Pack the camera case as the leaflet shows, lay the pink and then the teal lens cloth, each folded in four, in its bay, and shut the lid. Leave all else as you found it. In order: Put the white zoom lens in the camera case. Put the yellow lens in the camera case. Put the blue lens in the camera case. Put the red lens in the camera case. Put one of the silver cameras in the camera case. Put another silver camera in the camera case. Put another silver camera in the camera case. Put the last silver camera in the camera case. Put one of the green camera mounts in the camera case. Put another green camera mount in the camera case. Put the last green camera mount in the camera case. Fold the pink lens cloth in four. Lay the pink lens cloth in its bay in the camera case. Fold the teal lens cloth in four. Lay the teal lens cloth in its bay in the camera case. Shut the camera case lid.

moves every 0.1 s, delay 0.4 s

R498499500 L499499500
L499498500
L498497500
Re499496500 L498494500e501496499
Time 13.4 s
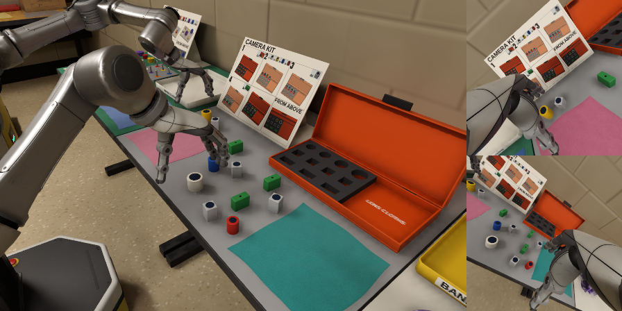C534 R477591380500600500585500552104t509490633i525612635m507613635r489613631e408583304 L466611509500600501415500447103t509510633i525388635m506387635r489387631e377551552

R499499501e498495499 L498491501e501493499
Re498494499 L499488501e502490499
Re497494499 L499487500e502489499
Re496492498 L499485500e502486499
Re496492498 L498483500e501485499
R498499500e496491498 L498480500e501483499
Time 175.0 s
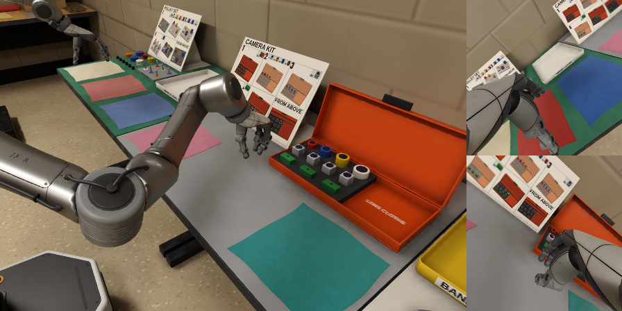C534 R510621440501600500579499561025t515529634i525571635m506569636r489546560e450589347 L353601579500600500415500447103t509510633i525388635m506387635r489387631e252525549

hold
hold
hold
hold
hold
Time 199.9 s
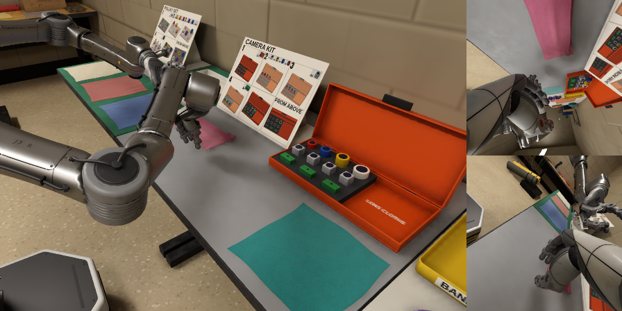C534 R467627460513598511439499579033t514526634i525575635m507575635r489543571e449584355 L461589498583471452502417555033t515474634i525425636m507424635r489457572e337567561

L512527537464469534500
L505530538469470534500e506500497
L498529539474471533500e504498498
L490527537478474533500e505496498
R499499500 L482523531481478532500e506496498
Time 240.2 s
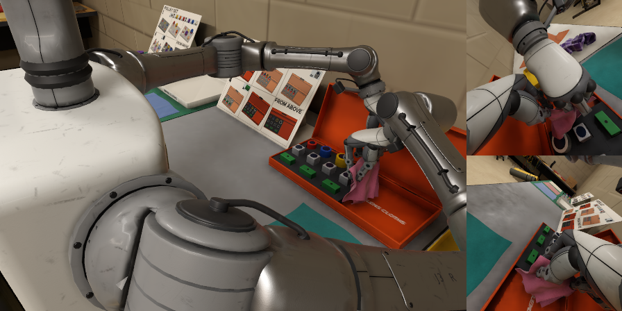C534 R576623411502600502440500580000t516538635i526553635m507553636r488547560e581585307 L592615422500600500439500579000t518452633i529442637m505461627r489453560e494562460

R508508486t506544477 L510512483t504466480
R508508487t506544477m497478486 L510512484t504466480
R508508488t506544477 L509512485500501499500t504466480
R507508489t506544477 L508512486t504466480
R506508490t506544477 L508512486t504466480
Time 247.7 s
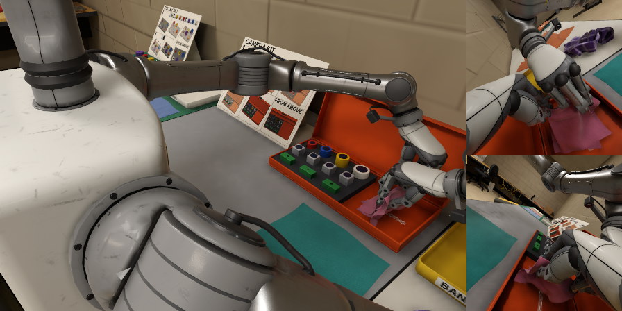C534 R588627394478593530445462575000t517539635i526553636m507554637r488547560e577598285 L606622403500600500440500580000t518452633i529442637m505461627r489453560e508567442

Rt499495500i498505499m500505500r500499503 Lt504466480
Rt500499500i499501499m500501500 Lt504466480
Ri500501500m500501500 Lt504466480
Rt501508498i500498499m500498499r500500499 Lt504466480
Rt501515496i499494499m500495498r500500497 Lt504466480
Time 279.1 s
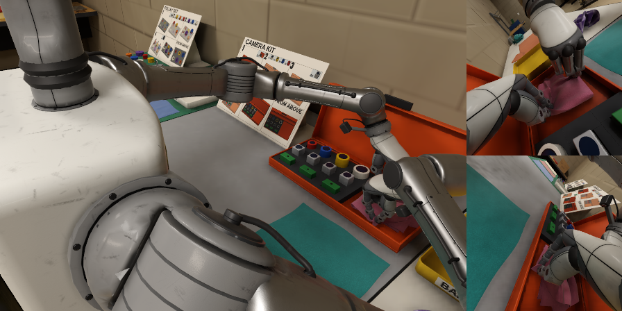C534 R585638392516598508454500589000t518544633i519558634m507550567r488547559e577598281 L598637417501600501440500580000t518452633i529441637m505462627r489453560e500575451

Rt501516494 Lt504466480
Rt501516494 Lt504466480
Rt501516494 Lt504466480
R501499500500499500500t501516494 Lt504466480
R503499499500498500500t501515494 Lt504466480
R505499497500497500500t501515494 Lt504466480
R506499496500497500500t501515494 Lt504466480
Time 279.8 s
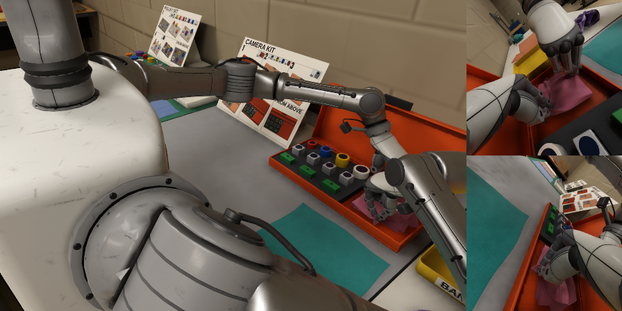C534 R585637391516598508454500589000t517544633i518558634m507548568r489546560e577597281 L598637418501600500440500580000t518452633i529441637m505462627r489453560e500575451

R506499497500497500500t501516494 Lt504466480
R505499498500497501500t501516494 Lt504466480
R505499498500497501500t501515494 Lt504466480
R506499498500497500500t501515494 Lt504466480
R506499498500496500500t501516494 Lt504466480
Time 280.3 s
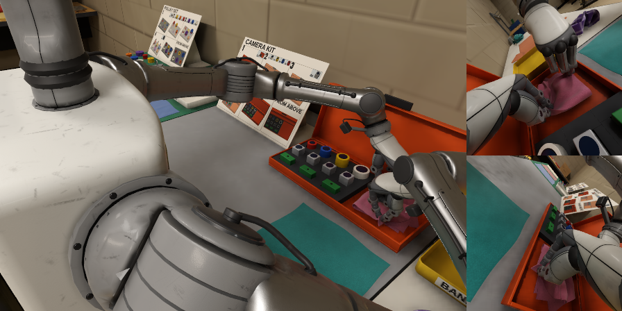C534 R588637390515598509450500586000t517544633i518558634m507548568r489546560e578595281 L598637418501600501440500580000t518452633i529441637m505462627r489453560e500575451

R507499498500496500500t501516494 Lt504466480
R507500499500497500500t501515494 Lt504466480
R507501499500497499500t501515494 Lt504466480
R506502499500497499500t501516494 Lt504466480
R505503498499498500500t501516494 Lt504466480
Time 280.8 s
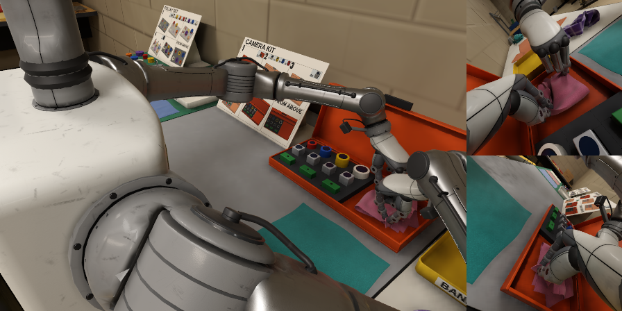C534 R591637389513599510445499583000t517544633i518558634m507548568r489546560e578594281 L598637418501600501440500580000t518452633i529441637m505462627r489453560e500575451

R502503499t501515494 Lt504466480
R501502500t501515494 Lt504466480
R499501500t501515494 Lt504466480
Rt501516494 Lt504466480
Rt501516494 Lt504466480
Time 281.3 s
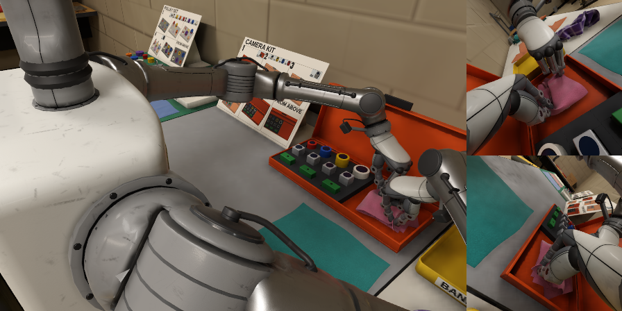C534 R595638389513599510441500581000t517544633i518558634m507548568r489546560e579593283 L598637418501600501440500580000t518452633i529441637m505462627r489453560e500575451

Rt501515494 Lt504466480
Rt501515494 Lt504466480
Rt501515494 Lt504466480
R499499500t501516494 Lt504466480
R499500500t501516494 Lt504466480
R499502500t501515494 Lt504466480
R499503500t501515494 Lt504466480
Rt501515494 Lt504466480
R499500500t501515494 Lt504466480
R499500500t501515494 Lt504466480
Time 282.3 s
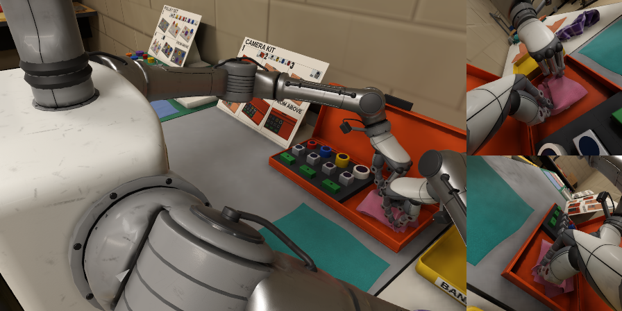C534 R595639389513599510441500581000t517544633i518558634m507548568r489546560e579593283 L598637418501600500440500580000t518452633i529441637m505462627r489453560e500575451

Rt501515494 Lt504466480
Rt501515494 Lt504466480
Rt502519492i504482492 Lt504466480
Rt502523490i504479490 Lt504466480
Rt503527487i505475487 Lt504466480
Rt504530485i506472485 L498499500t504466480
R498500500t504533482i506468481 L497500499t504466480
R495501500500501500500t504530485i506472484 L497501499500501500500t504466480
R494500499500502500500t504533483i507468482 L496501499500502500500t504466480
R493501499500502500500t504535481i507467480 L496500499500502500500t504466480
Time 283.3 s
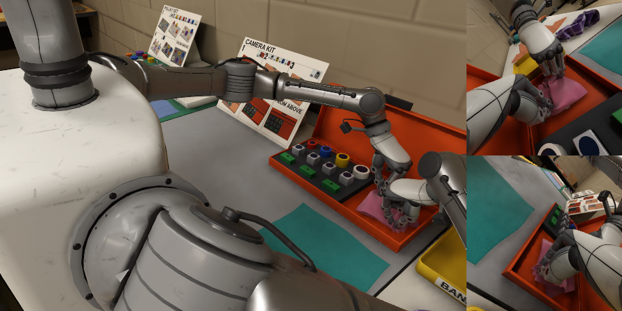C534 R595640389513599510441500581000t518545633i518559634m507549568r489546560e579594283 L598637417501600501440500580000t518452633i529441637m505462627r489453560e500575451

R493501499500502500500t504534481 L496500499500502500500t504466480
R494501499500503500500t504535481i507466480 L496501499500502500500t504466480
R493502500t504535481 L496501498500503500500t504466480
R494500499500502500500t504535481 L495500498t504466480
R492501498500502500500t504535481i507465479 L495500498500502500500t504466480
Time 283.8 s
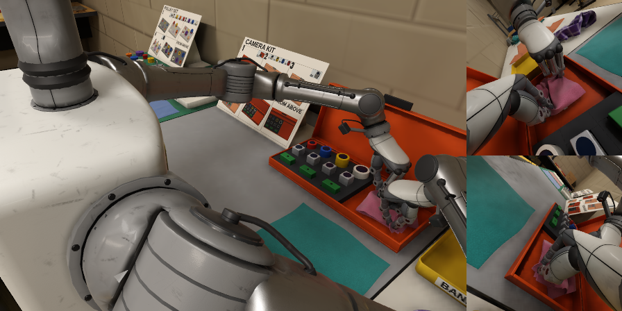C534 R593640388514599510443500582000t518544633i518558634m507549568r489546560e578595281 L597638417501600501442500582000t518452633i529441637m505462627r489453560e499575451

R493501498500502500500t504535481 L495500499500502500500t504466480
R494501498500502500500t504534481 L497500499500502500500t504466480
R496501499t504535481 L497500499t504466480
R498501501499501500500t504535481 L498500500500501500500t504466480
Rt504535481 Lt504466480
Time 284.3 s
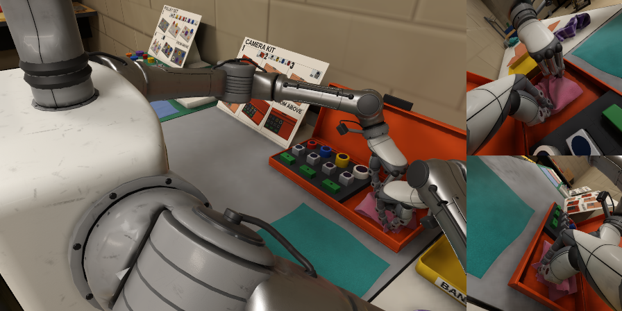C534 R591640387514599510446499584000t518546633i518559635m507549568r489546560e577596279 L595638416501600501445500584000t518452633i529441637m505462627r489453560e499576451

Rt504535481 L499499500t504466480
Rt504535481 Lt504466480
Rt504535480 Lt504466480
Rt504535481 Lt504466480
Rt504535481 Lt504466480
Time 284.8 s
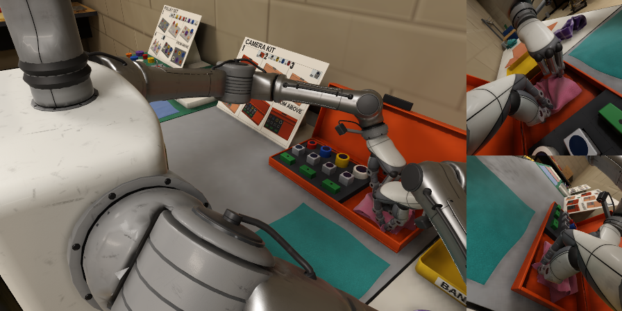C534 R589640387515599509448500585000t518546633i518559635m507549568r489546560e577596278 L595639416501600501447500585000t518452633i529441637m505462627r489453560e499576451

Rt504534481i507464479 Lt504466480
Rt504535480 Lt504466480
Rt504535480 Lt504466480
Rt504535480 Lt504466480
Rt504535480 Lt504466480
R499500500t504532483i507467481m500500501 Lt503470483i491524489m500500499
R499498499t501515492i503483491m500499505r500499504 L499498499t500489494i495509496m502486505r500502504
R500496499t498493500i500505499m500499510r500497507 L499496499t497513500i499491499m502470508r500503507
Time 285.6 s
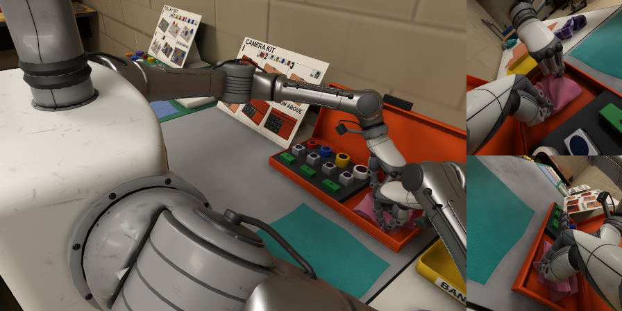C534 R589640387514599509448500585000t518546633i518558635m507549568r489546560e577596278 L595639416501600501447500585000t518452633i529441637m505462627r489453560e499576451

R500495499t497483501i498514501m500499506r500498506 L499496499t496525502i498484500m502468508r500502506
Rt497481501i499515501r500499506 L499496499t495530503i499482498m501476505r500501506
R499497500t498487501i499511501m500500502r500500505 Lt497517501i497486497m500483501r500501505
Rt499497500i499503500 Lt499504500i497492497m499488500
Rm500500502 Lm499490500
Ri500499500m500500502
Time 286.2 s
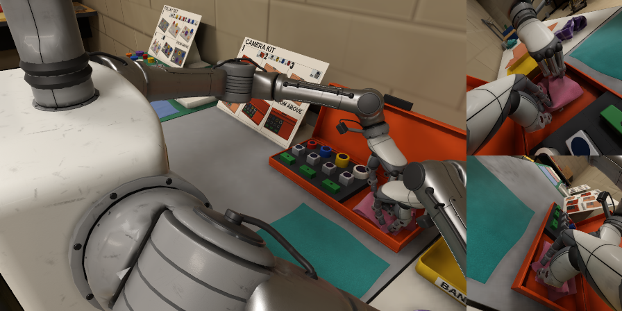C534 R589639386514599509448500585006t516535634i517567635m507547576r489544567e577596278 L595638415501600501447500585021t516467634i527428637m507432635r489456567e499576451

Rm500500502 Li500501500
Ri500499500 Li501502501m501500501
Li501503501m501502501
Li501503501m501503501
Li501503501m500503500
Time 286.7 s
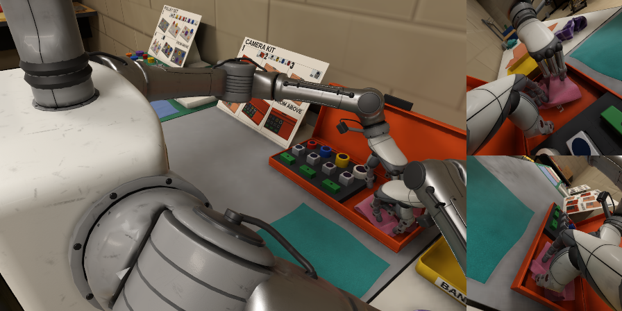C534 R589639386514599509448500585016t515528634i516574635m507547579r489544571e577595278 L595637415501600501447500585043t514477634i524417634m506417635r489457571e499575451

Li500503501m500503500
Li500502500m500503500
R499496500 L499496500
R498493499 L499493500
R498489499 L498489500
R499486499 L497487500
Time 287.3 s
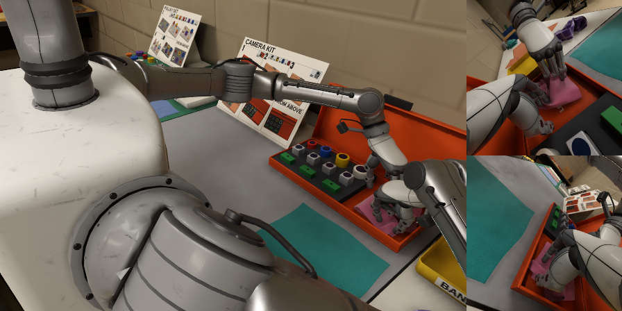C534 R589639386514599509448500585016t515528634i516573635m507547579r489544571e577595278 L595637415501600501447500585039t514476634i526421636m507420636r489457571e499575451

R499482499500502501500 L497484501500499500500
R499481500500503501500 L497482501499498500500
R499482500499504502500 L496481502499496500500
R499483500498505503500 L495482502500495500500
R498485500498505503500 L495484503500495500500
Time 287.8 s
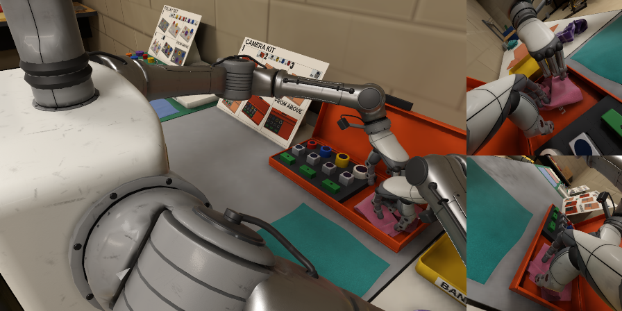C534 R589634386514599509448500585016t515528634i516573635m507547579r489544571e578593277 L595633415501600501447500585038t514476634i526423635m507422636r489457571e498573453

R498489500499504502500 L495487501499496500500
R499492500499503502500 L496491501499497500500
R499494500 L497494501500498500500
Le500495500
L498498500500499500500
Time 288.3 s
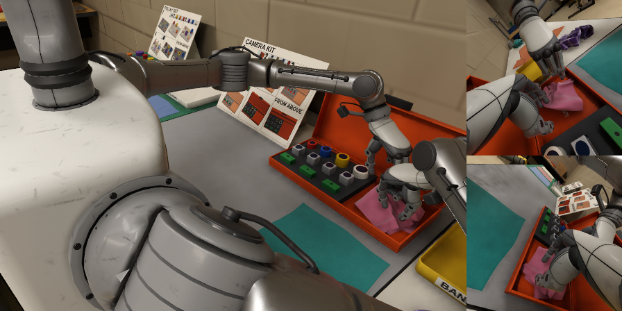C534 R589626386511599506455500589016t515528634i516573635m507547579r489544571e580589278 L593624416501600500441500581038t514476634i526423635m507422636r489457571e495569457

hold
R499499500
hold
L498501501
L498503502
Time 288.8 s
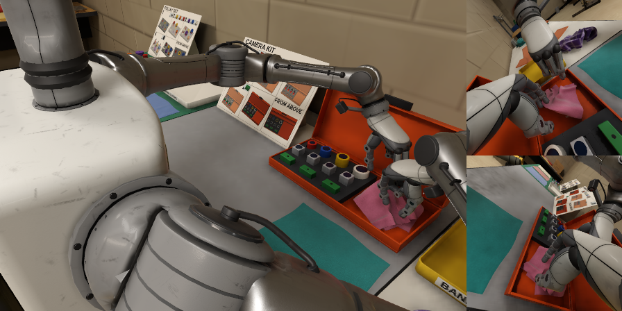C534 R589625386509599505457500590016t515528634i516573635m507547579r489544571e580589278 L593623416501600500439500579038t514476634i526423635m507422636r489457571e494567458

L499506503500501500500
L499508503
L498509504
L498510504500501500500
L499511504
L499511504
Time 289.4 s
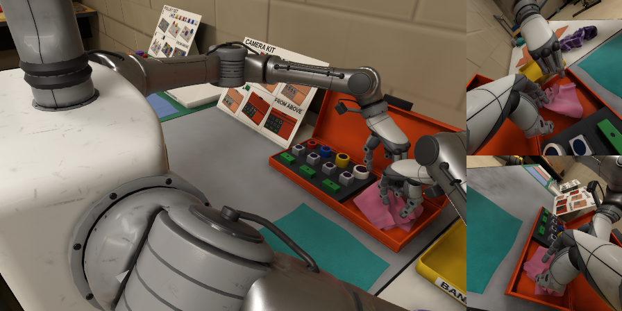C534 R589624386509599505457500590016t515528634i516573635m507547579r489544571e580589278 L592624417501600500439500579038t514476634i526423635m507422636r489457571e494568458

L499510503
L500510502
L500509502
L499506501
L499502501
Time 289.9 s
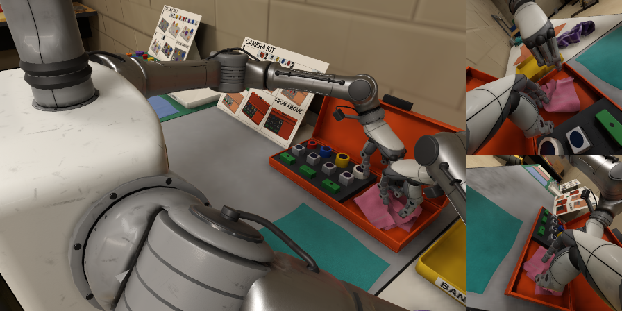C534 R589625386509599505457500590016t515528634i516573635m507547579r489544571e580589278 L592630419500600500440500580038t514476634i526423635m507422636r489457571e494571457

L499500500
hold
hold
Lm500496499
Lm499488500
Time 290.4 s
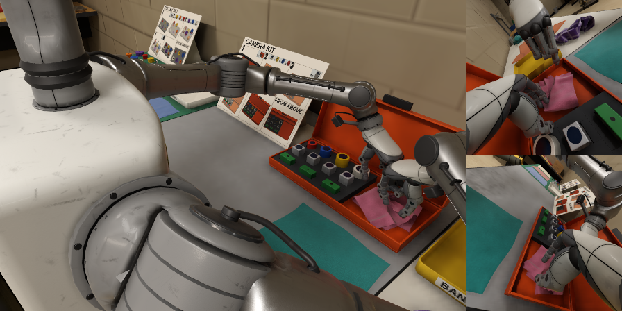C534 R589625386509599505457500590016t515528634i516573635m507547579r489544571e580589278 L593634420500600500440500580038t514476634i526423635m507422636r489457571e495574456

Lm499483502
Lm500483502
Lm500484500
Lm500486498
Lm500490498
hold
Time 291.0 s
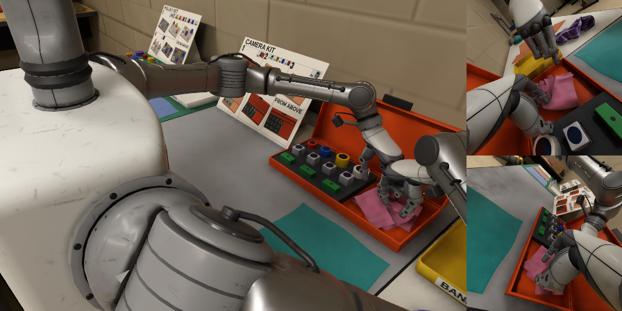C534 R589625386509599505457500590016t515528634i516573635m507547579r489544571e580589278 L593634420500600500440500580043t514476634i526423635m506411636r489457571e495574456

hold
hold
R499498500500502500500
R499498500500503501500
R499497500500504501500 L498498500
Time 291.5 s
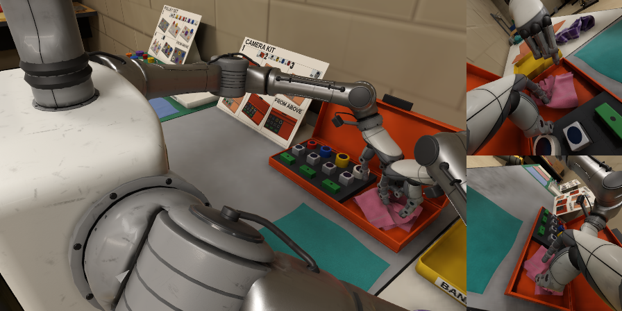C534 R589625386509599505457500590016t515528634i516573635m507547579r489544571e580589278 L593634420500600500440500580053t514476634i526423635m506391635r489457571e495574456

R499496500500505501500
R498495501499507501500 L499497500
R498495501499508501500
R499495501499509501500 L499497500
R499495500500510502500 L498497500
R498494500500510502500
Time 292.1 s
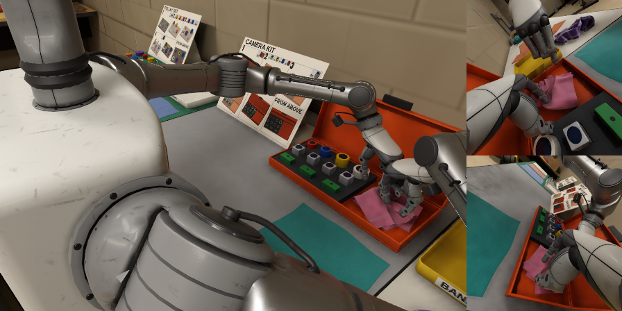C534 R589624386508600504462499593016t515528634i516573635m507547579r489544571e580589277 L593634420500600500440500580054t514476634i526423635m506390635r489457571e495574456

R498494500500510502500 L499497499
R498495500499510502500 L499497500
R498495500499510502500 L499497500
R498495500500510502500 L498497500
R499494500500510502500 L498496500
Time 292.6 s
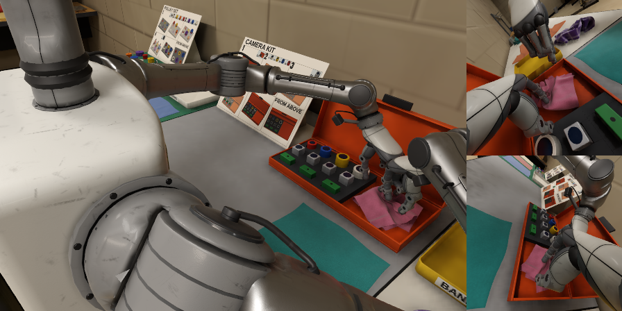C534 R589621386505600502478499598016t515528634i516573635m507547579r489544571e580589277 L593633420500600500440500580054t514476634i526423635m506390635r489457571e495573456

R499494500500510501500 L498496500
R499494501500510501500 L498496500
R499496501500510501500 L498496500
R499497502500510501500 L499495500500500499500
R498497502500510500500 L498495500
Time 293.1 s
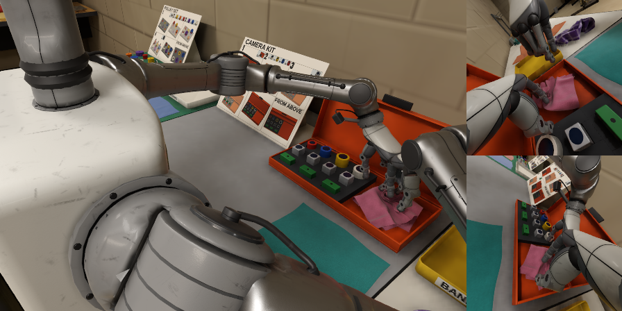C534 R588619386501600501497499600016t515528634i516573635m507547579r489544571e580589276 L593632420500600500440500580054t514476634i526423635m506390635r489457571e495573457

R498498501500510500500 L498496500
R499498501500510500500 L498496500
R499498501500510500500 L498495500
R499498502500510499500 L498495500
R499498502500510499500 L498496500
